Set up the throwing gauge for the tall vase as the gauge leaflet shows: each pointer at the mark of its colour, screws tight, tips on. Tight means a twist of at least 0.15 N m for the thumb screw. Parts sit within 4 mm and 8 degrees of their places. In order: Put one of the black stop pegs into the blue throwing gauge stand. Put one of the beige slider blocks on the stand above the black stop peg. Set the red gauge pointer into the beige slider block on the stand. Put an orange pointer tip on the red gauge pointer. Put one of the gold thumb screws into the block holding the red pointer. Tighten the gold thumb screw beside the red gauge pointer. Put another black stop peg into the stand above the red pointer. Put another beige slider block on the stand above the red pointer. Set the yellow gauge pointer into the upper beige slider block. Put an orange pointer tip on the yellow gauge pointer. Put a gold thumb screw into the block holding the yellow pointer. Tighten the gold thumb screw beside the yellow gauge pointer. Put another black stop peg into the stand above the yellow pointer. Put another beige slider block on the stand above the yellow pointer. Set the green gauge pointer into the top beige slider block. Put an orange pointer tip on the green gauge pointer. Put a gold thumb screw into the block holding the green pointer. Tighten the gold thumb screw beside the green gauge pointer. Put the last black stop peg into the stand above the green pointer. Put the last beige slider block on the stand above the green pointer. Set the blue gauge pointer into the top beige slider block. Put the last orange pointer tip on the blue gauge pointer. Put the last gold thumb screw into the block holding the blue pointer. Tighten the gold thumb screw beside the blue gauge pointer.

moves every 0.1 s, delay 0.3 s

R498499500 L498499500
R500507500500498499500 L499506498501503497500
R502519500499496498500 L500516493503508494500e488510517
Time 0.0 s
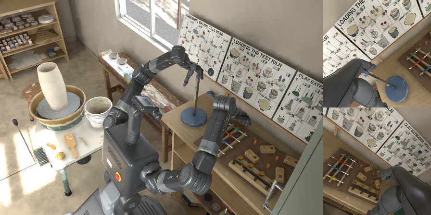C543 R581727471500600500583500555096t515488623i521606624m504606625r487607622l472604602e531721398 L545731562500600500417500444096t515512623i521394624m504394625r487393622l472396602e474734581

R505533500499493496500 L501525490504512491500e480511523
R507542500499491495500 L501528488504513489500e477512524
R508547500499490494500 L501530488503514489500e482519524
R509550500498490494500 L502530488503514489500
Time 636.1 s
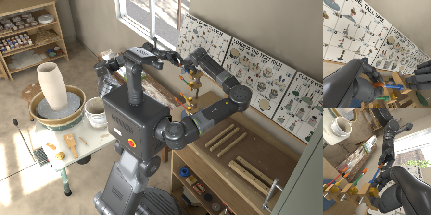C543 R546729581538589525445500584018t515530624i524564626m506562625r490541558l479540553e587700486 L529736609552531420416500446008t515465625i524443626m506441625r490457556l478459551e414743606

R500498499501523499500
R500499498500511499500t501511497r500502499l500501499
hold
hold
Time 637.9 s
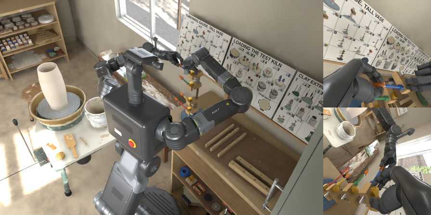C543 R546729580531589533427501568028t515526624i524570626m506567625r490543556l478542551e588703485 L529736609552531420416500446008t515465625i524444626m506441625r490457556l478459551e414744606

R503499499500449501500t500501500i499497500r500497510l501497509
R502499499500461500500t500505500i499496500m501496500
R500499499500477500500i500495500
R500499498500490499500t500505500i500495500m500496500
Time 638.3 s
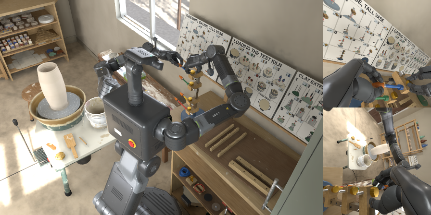C543 R546729581507589545401501515028t515526624i524570625m506568625r490543556l478542551e587714493 L529736609552531420416500446008t515465625i524444626m506441625r490457556l478459551e413744606

R500499497t500499500i500495500m500496500
R500499497499502499500i499500500m500496501
R500500498499506500500t500504499i500498499m500500499
R500500498500517500500t501510498i500497499m500500499r500500499l500500499
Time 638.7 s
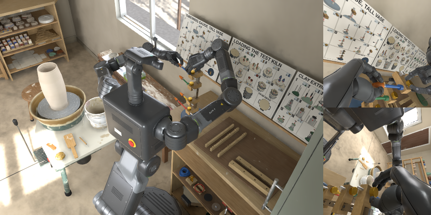C543 R546729581485589543406500467021t515529625i524565626m507564625r490540566l479539560e581715502 L529736609552531420416500446008t515465625i524444626m506441625r490457556l478459551e413744606

R499500498500531500500t501512497i500495499m500498498r500500497l501500497e518498475
R498499497500539500500
R497499497501542500500i499494499m499496499r500500497l501501497 Lt501487496m500506497
R496499498501543500500t502510497i498493498m499495498r500500497l501500497
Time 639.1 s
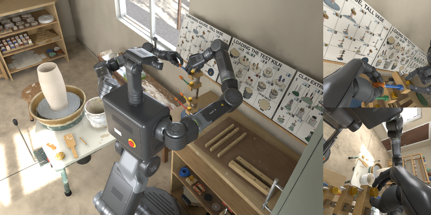C543 R546729581490589544403500477020t515529624i524564625m506564625r490540566l479539559e583716500 L528736609552531420416500446008t515465625i524444626m506441625r490457556l478459551e414744606

R497499499501543500500t502511497i498492498l500500498e505474481
R497499500501543500500r500500497l500500498
R498499500501543500500i499493498l500500498
R498499500500543500500r500501497l500501498
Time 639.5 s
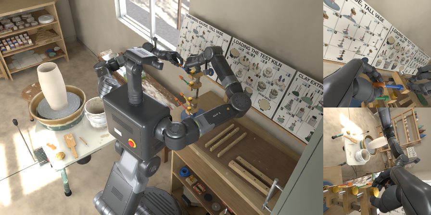C543 R546729581516589542406501534018t514531624i524564626m506563625r490540562l479540555e589712488 L529736609552531420416500446008t515465625i524444626m507441625r490457556l478459551e413743606

R498499501500543500500
R499499501500543499500
R499499501500543499500r500501499l500501499
R500498500501533499500e475479521
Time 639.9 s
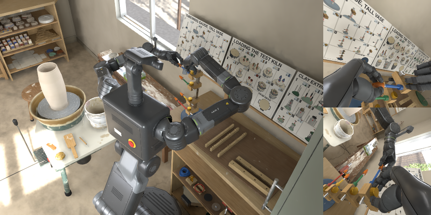C543 R546729581537589526442500581018t515530624i523564626m506563625r490540558l479540553e587699486 L528736609552531420416500446008t515465625i524444626m507441625r490457556l478459551e414744606

R500499499501519499500t502510497i499494498m500497499
Rt501505499i500497499m500498499
R501499497500498500500t500499500i500501500m500501500r500499500l500499501
R501499496499481500500
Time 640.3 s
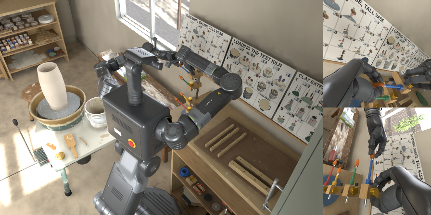C543 R545729581545589503494500600018t515530624i523564625m506563624r490542557l478541552e577689495 L528736609552531420416500446008t515465625i524444626m507441625r490457556l478459551e414744606

R501499495499463500500t500498500i500502500m500502500
R502499495500453500500t500498500i500502500m500502500
R502499495501451501500t500497500i500503500m500503500
R502499496501450501500
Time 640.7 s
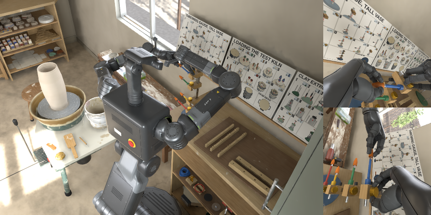C543 R545729581545589504490500600021t515529624i524566626m506564625r490541557l478540552e578689494 L529736609552531420416500446008t515465625i524444626m507441625r490457556l478459551e414744606

R503498497501452501500t500498500i500501500r500500501
R503498498500452500500r500500502l501500502
R504499498500451500500
R503499498500449501500r500500503l501499502
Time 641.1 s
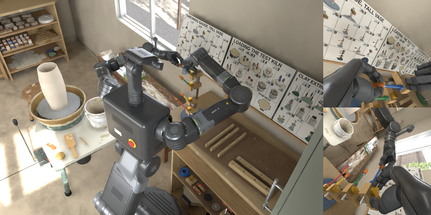C543 R546729580533589531430501572027t515526624i524569626m506567625r490541557l478540552e588702485 L529736609552531420416500446008t515465625i524444626m507441625r490457556l478459551e414744606

R503499499500449501500r500499504l500498503
R502499499500456501500t500505500i500494500m501496501r500499507l500499505
R500499499500472501500
R500499498500487500500t500505500i500494500m500495500
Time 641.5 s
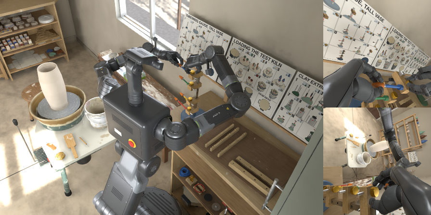C543 R546729581506589545401501511028t515525624i524569626m506568625r490541560l479540554e587714492 L529736609552531420416500446008t515465625i524444626m507441625r490457556l478459551e414744606

Rt500499500i500499500m500494500 Lt503487496i498506498
R501499498500500499500m500494500
R500499498500504499500t501505499i499496499m500499499r500501499
R500499498500513500500t501511497i499494498m500498497r500500497l500501498
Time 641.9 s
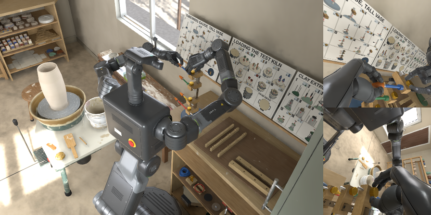C543 R546729581485589543405499469021t515529624i524565626m507564626r490540566l479539559e581715502 L529736610552531420416500446008t515465625i524444626m507441625r490457556l478459551e413744606

R499499498500527500500l501500497e516499478
R498499498500538500500t501509498m500496499r500500497l501501497
R497499497500542500500t501509498i499493498m499495498r500500497l501501498
R497499498501543500500t501510498m499494498r500500497l500500498e512483474
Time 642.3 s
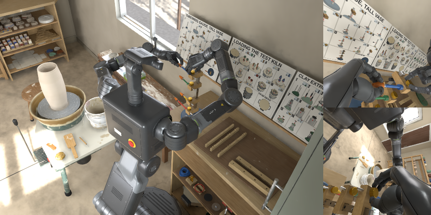C543 R546729581489589544403500474019t515529624i524564626m507563625r490540565l478539559e582716500 L528736609552531420416500446008t515465625i524443626m507441625r490457556l478459551e414744606

R497499499501543500500t502511497r500500497l500500498
R498498499501543501500r500500497l500500498
R498499500501543501500r500500497l500501498
R498499500500543500500r499501498l500501498
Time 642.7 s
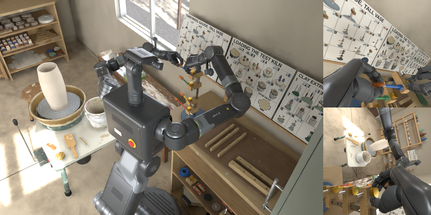C543 R546729581514589543405501530018t514530624i524564625m506563625r491540561l479540555e589712489 L528736609552531420416500446008t515465625i524443626m507441625r490457556l478459551e414744606

R498499500500543499500
R499499501500543499500e477467518
R499499501501543499500r500501499l500501499
R500499500501537499500
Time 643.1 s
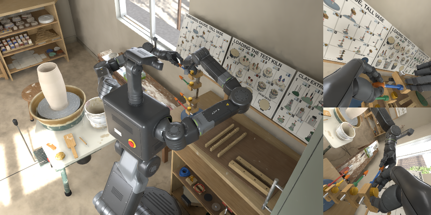C543 R546729581535589527438500579018t515530624i524564625m506563625r490540558l479541552e587700486 L529736609552531420416500446008t515465625i524443626m507441625r490457556l478459551e414744606

R500499499500524499500
R501499498500512500500r500501499
Lt501487496m499505498
hold
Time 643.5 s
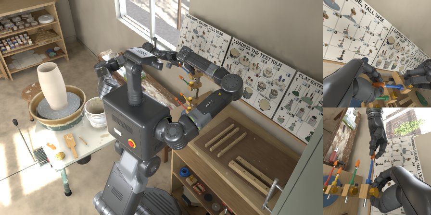C543 R545729581545589507485500599018t515530624i524564625m506563625r490541557l478542552e578689494 L528736609552531420416500446008t515465625i524443626m507441625r490457556l478459551e414744606

R500499498
R500499498
Rt501508498i499494499m500496499r500501500
R500499497500497499500t500503499i500498499m500498499
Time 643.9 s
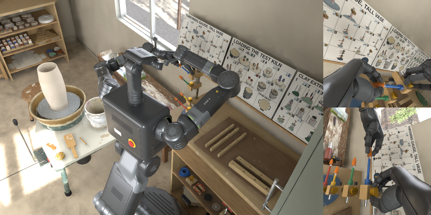C543 R546729581545589500502500600018t515530624i524564625m506563625r490542556l478542551e576688496 L529736609552531420416500446008t515465625i524443626m506441625r490457556l478459551e414744606

R500499497500493500500t500499500i500501500m500501500r500499500
R500499496499478500500t500499500i500501500m500501500r500499500
R501499495499461500500t500498500i500502500m500502500
R503499495500452500500t500498500i500502500m500502500e529528473
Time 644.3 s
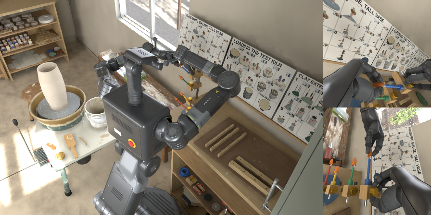C543 R546729581546589501499500600019t515530624i524564625m506563625r490543556l478542551e576688496 L529736609552531420416500446008t515465625i524443626m506441625r490457556l478459551e414744606

R503499495501450501500t500497500i500503500m500503500
R503499496501452501500m500503500
R503499497500453501500
R503499498500452500500
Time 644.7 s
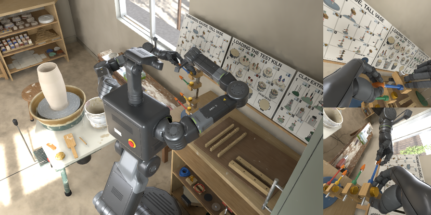C543 R546729580539589523448501585025t515527624i524568626m506566626r490542556l478542551e584696488 L529736609552531420416500446008t515465625i523443626m506441625r490457556l478459551e414744606

R503499498500450500500i500498499m500500499
R504499499500449500500r500500503l501498502
R503499499500448501500m500499500r500499509l501497507
R502499499500459501500t500504500i499496500m500496500r500499509l500498508
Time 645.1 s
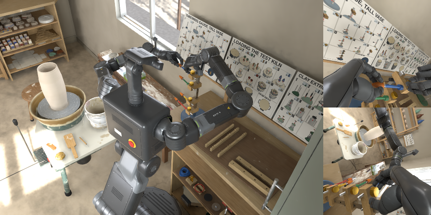C543 R546729581516589542406501534028t515526624i524570626m506568626r490542556l478542551e589709487 L529736609552531420416500446008t515465625i523443626m506441625r490457556l478459551e414744606

R500499499500476500500
R500499498500490499500t500504500m500495500l500500502 L500498497
Rt500504500i500501500m500496500
R501499497500501500500t500499500m500496500
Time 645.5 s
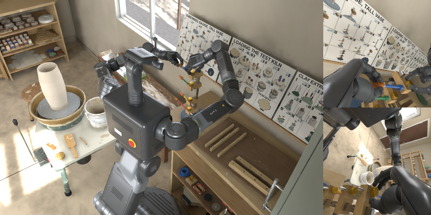C543 R546729581487589544404499472024t515527624i524567625m506566625r490540565l479539558e583715499 L529736610552531420416500446008t515465625i523443626m506441625r490457556l478459551e413744606

R500499498500504500500t500503499i500499500m500499499
R499499498500515500500t501508498i500496500m500498499r500500498l500500498
R499499498500530499500r500500497l501500497e517498476
R498499497500539500500t501506499m500497499
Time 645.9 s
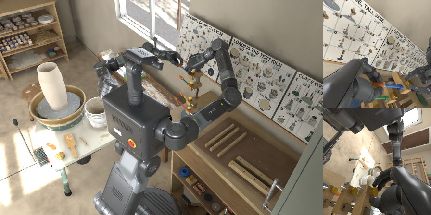C543 R546729581485589543405500469022t515528625i524567625m506563626r490541566l479539559e581715502 L529736609552531420416500446008t515465625i523443626m506441625r490457556l478459551e413744606

R497499497500542500500i499496499r500500497l501501497
R497499498500543500500t501507498m500496498r500500497
R497499498501543500500t502508498l500500498e506476480
R497499499501543500500t502510497i499495498m500495498r500500497l500500498
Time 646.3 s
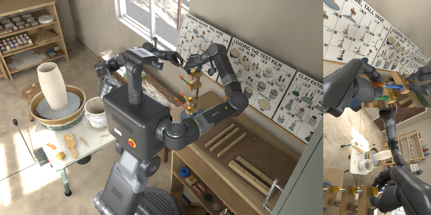C543 R546729581505589545401501511019t515530624i524566626m506563625r490540563l479539557e586714493 L529736609552531420416500446008t515465625i523443626m506441625r490457556l478459551e413743606

R497499499501543500500l500500498
R497499500501543500500r500501497l500501498
R498498500501543500500
R498498500501543500500e476469520
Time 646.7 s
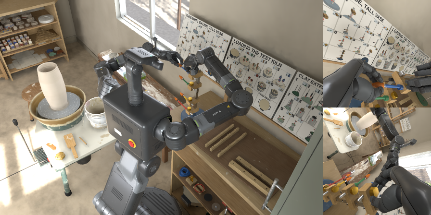C543 R546729581530589534424501565018t515531624i523565625m506563625r491540559l479540554e589706486 L529736609552531420416500446008t515465625i523443626m506441625r490457556l478459551e414744606

R498498501500544500500r499501499l500501499
R499498501500535499500
R499498499501521499500t502508498
R500498498t501504499i500498499m500498499
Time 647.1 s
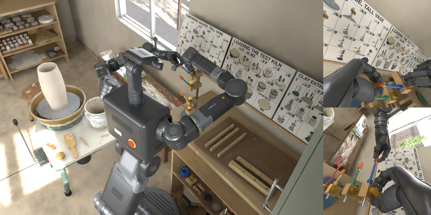C543 R546729581542589515467500594018t515531624i523565625m506563625r491541557l479541552e583694490 L529736609552531420416500446008t515465625i523443626m506441625r490457556l478459551e414744606

R500498497500499500500t500501500i500501500m500501500r501500500
R500499497499484500500t500499500l500499501
R500499496500465500500t500498500i500502500m500502500e523517479
R502499495500454500500t500498500i500502500m500502500e528524473
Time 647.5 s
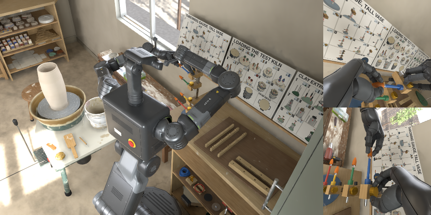C543 R546729581545589500500500600019t515530624i524566625m506563625r490542557l478541551e576688496 L529736609552531420416500446008t515465625i523443626m506441625r490457556l478459551e414744606

R503499494500450500500t500498500m500502500
R503499496500451500500i500499500
R503499497501452501500
R503499498500452501500t500499500m500501500r500499501e505539509
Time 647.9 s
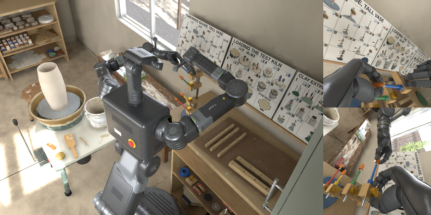C543 R546729581540589520453501588024t515528624i524568625m506566625r491542557l478540552e584694489 L529736609552531420416500446008t515465625i523443626m506441625r490457556l478459551e414744606

R504499498500451501500t500498500i500500501m500502500r499499504l501499503
R504499498500450501500i500501500l501499504 Lt501487496
R504499499500448501500i500501500l500499502
R502499499500455500500t500505500i500496500m500496500r500499506l500500505
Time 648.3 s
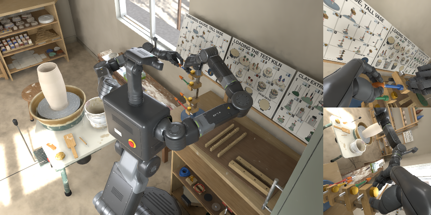C543 R546729581522589540412501547025t515527624i524567625m506567625r491542557l478540552e589709486 L529736609552531420416500446008t515465625i523443626m506441625r490457556l478459551e414744606

R500499499500471500500t500505500i500496500
R500500498499486500500t500505500i500496500m500495500
Rt500504500i500501500m500495500
Rt500499500m500495500
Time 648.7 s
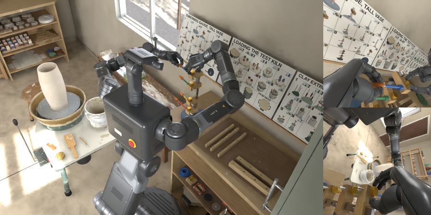C543 R546729581488589545403500475024t515528624i524566625m506566625r490540564l478539558e583716499 L529736609552531420416500446008t514464624i523443626m506441625r490457556l478459551e414744606

R500499497500503499500t501502499i500497499m500499499e502496497
R499499498500511499500t501507498i499495499m500498498r500501498l500500498
R499499498500526500500t501511497i499495499m500497498r500500497l501500497
R498499497500538500500i499495499r500500497
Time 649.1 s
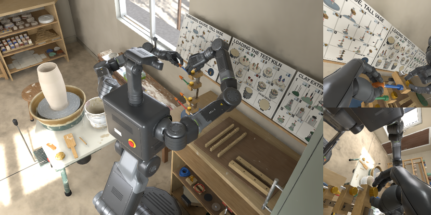C543 R546729581485589543405500468021t514529625i524566625m506563626r490540566l478539560e580715502 L529736609552531420416500446008t514464624i523443626m506441625r490457556l478459551e413744606

R498499497501542500500t502511497m500495498r500500497l501501497e518491469
R497499498501542500500i499494498r500500497
R497499498501542500500r500500497l500500498
R497499499501543501500t502510498r500500497l500500498
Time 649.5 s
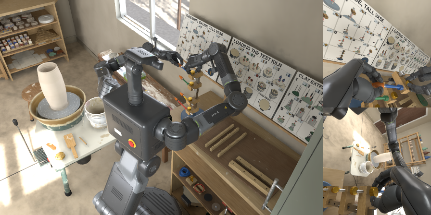C543 R546729581504589545400501507018t514531624i523565625m506563625r490540563l479540557e586715495 L529736609552531420416500446008t514464624i523443626m506441625r490457556l478459551e414744606

R497499499501543501500
R498498500500543500500r500501497l500501498
R498499500500543500500
R498499500500543499500e478468518
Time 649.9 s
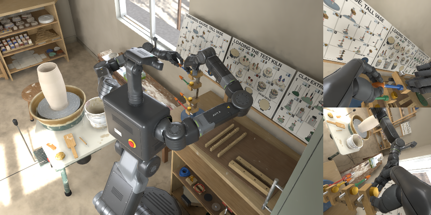C543 R546729581528589535422500562018t514531624i523565625m506563625r490540559l479540554e589707486 L529736609552531420416500446008t514464624i523443626m506441625r490457556l478459551e414744606

R499499501501544499500t502510497r499501499l500501498
R499498501501539499500
R500498500500525499500
R500498499500512499500r500502499
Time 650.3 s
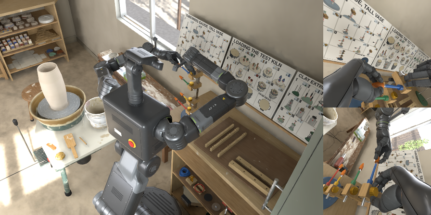C543 R546729581543589513470500595018t514531624i523565625m506563625r490541557l478541552e583695489 L529736609552531420416500446008t514464624i523443626m506441625r490457556l478459551e414744606

R500499498500505500500
hold
hold
R500499497500497499500t502509498i500495499m500497499
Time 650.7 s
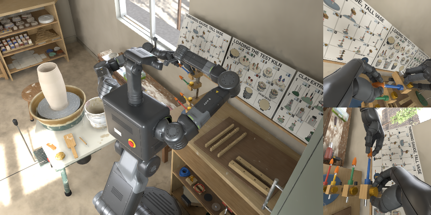C543 R546729581545589499501500600018t515530624i523565625m506563625r490543556l478542551e576689496 L529736609552531420416500446008t514464624i523443626m506441625r490457556l478459551e414744606

R500499497500491499500t501504499i500498500m500499500
R500499496500475500500t500499500i499500500m500501500e517510483
R501499495500459501500i499501500e527520474
R502499494500452501500t500498500i500502500m500502500
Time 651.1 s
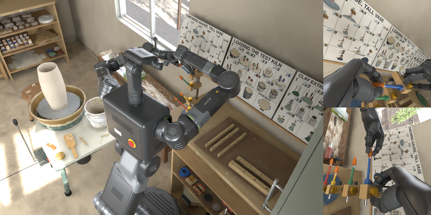C543 R546729581546589500499500600018t515531624i524565625m506563625r490543556l478542550e576689497 L529736609552531420416500446008t514464624i523443626m506441625r490457556l478459551e414744606

R503499495500451500500t500498500i500502500m500502500
R503499496500452500500t500497500i500502500m500502500
R503499497500453501500m500502499
R503499498500452501500m500501500e502537512
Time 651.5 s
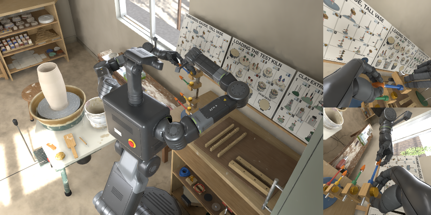C543 R546729580539589524447501585023t515528624i523567625m506565625r490543556l478542550e585696488 L529736609552531420416500446008t514464624i523443626m506441625r490457556l478459551e414744606

R504499498500450500500t500499500m500501500r500498504l500498504
R504500499500449500500t500499500i501499500m500501500l500499503
R503499499500449500500t500501500m500499500r500498509l501498508
R501499499500460501500t500505500i500496500m500496500r500499507
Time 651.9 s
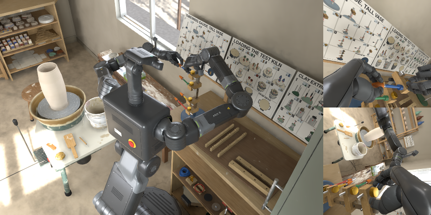C543 R546729581515589543405501532027t515526624i523569625m506567625r490543556l478542551e589710487 L529736609552531420416500446008t514464624i523443626m506441625r490457556l478459551e414744606

R500499498500477500500i500495500
R500500498499491499500t500504500i500495500m500496500
R500499497499497499500t500499500i500501500m500496500
R500499498500501500500i500501500m500496500
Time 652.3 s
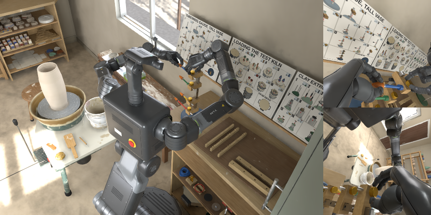C543 R546729581487589544404499472022t515529624i524566625m506565625r490540565l479539559e582716500 L529736609552531420416500446008t514464624i523443626m506441625r490457556l478459551e413744606

R500499498500505500500t501503499i500497499m500500499
R500500498500517500500t501509498i499494499m500499499r500500499l500500499e511499486
R499500497500531500500t501507498i499496499r500500497l500500497
R498499497500540500500t501506499
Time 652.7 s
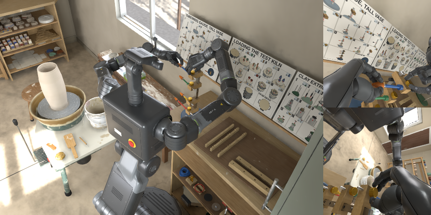C543 R546729581486589543405500469021t515528625i524566626m506562625r490540566l479539559e581715502 L529736609552531420416500446008t514464624i523443626m506441625r490457556l478459551e413744606

R497499497500543500500t501507499i499495499m500497499r500500497l501500497
R497499498501543500500t502508499m500496499r500500497e511481475
R497499499501542500500t502509498i499494499l501501498
R497499499501542500500t502510497m500496498r500500497l500501498
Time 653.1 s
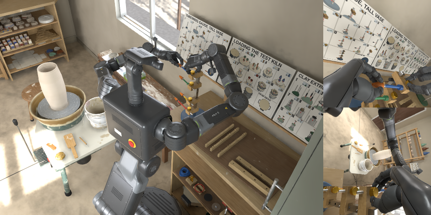C543 R546729581506589544401500512019t514530624i524565625m506563625r490540563l479539557e587715493 L529736609552531420416500446008t514464624i523443626m506441625r490457556l478459551e414744606

R497499500500543500500t502511497i499493498m500495498l500500498
R498499500500544500500r500501497l500500498
R498499500501544500500l500501498
R498499500501543499500r500501498e476469520
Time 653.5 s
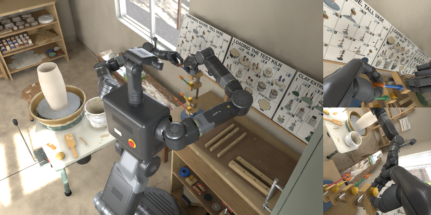C543 R546729581528589536420501560018t514530624i523564626m506563625r490540560l479540554e589706486 L529736609552531420416500446008t514464624i523443626m506441625r490457556l478459551e414744606

R499499501500543499500
R499499500500533499500
R500499499501520499500t502510497i499494498m500496498r500501499l500501499
R501499498501507499500t501504499i500498499m500498499
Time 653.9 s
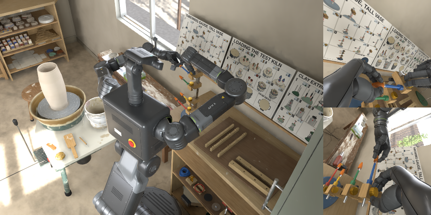C543 R546729581543589514469500595018t514530624i524564625m506563625r490541557l478541552e582694490 L529736609552531420416500446008t514464624i523443626m506441625r490457556l478459551e414744606

R500499497500498500500t501500500i500501500m500501500r500500501l500500501
R500499496499481500500t500499500r500499501l500499501
R501499495499463500500t500498500i500502500m500502500e524518477
R502499494500454500500t500498500i500502500m500502500e528526473
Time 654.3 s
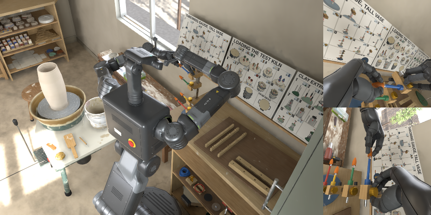C543 R546729581546589500500500600019t514530624i524564625m506563625r490542556l478542551e576689496 L529736609552531420416500446008t514464624i523443626m506441625r490457556l478459551e414744606

R503499494501451500500t500497500i500504500m500504500e525531477
R503499496501451501500t500497500
R503498498500452501500i500501500
R503499498500452501500r500500501l501500501e504538510
